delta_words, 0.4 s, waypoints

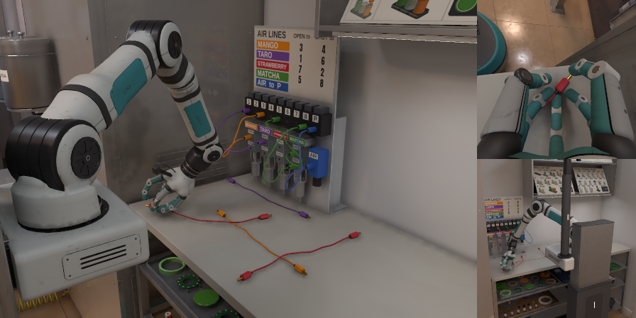R -251 562 1220, -65 76 5, 31 20 93, 29, tips 0 -26 147, 43 -14 147, 15 20 147, -10 13 147, -12 -4 147. Base. Camera 594, 0 32 95, 100 0 0

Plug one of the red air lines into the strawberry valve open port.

R right 0 close 17t500512500i487505504m492489499r500500500l500500500 B500500500
